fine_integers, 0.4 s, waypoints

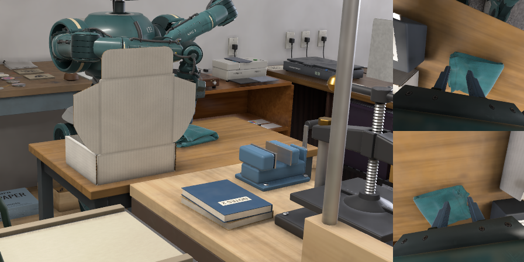R 485 -87 84, -10 -2 -100, -3 -100 3, 41. L 378 -82 83, 9 -4 -99, 4 100 -4, 39. Base. Camera 1852 -1287 561, -71 65 -27, 67 74 4
48459,-8699,8391,31123,-470,-1497,4099,37828,-8217,8323,518,30468,-651,3853,0,0,0

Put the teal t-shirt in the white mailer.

48613,-2190,8353,30097,-525,-1472,4599,37897,-1686,8308,466,30375,-2212,4353,3,1,-1
